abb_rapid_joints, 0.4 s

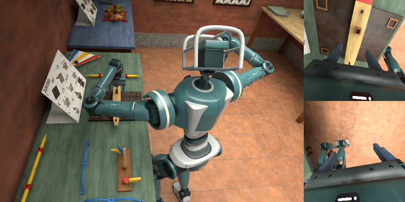R joints 47 89 -18 125 -73 113 -141, 294 -380 291, 0 0 -100, 0 -100 0, 110. L joints 69 49 -66 100 -102 100 24, 474 244 139, 1 -1 -100, -40 -92 0, 70. Torso joints 395. Base. Camera -467 605 1062, 59 -40 -70, -48 -87 9
T_ROB_R: MoveAbsJ [46.7,89.1,-18.3,125.5,-73.1,113.2,-140.6], vmax, fine, tool0;
T_ROB_R: g_MoveTo 110.0;
T_ROB_L: MoveAbsJ [69.0,48.5,-65.9,99.7,-102.4,99.6,23.9], vmax, fine, tool0;
T_ROB_L: g_MoveTo 70.1;
Set_torso [394.6];
Set_base [0.0,0.0,0.0];

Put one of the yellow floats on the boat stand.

T_ROB_L: MoveAbsJ [67.0,56.5,-64.5,105.1,-101.1,98.5,21.5], vmax, fine, tool0;
T_ROB_L: g_MoveTo 66.1;
Set_base [-0.1,-0.1,0.0];
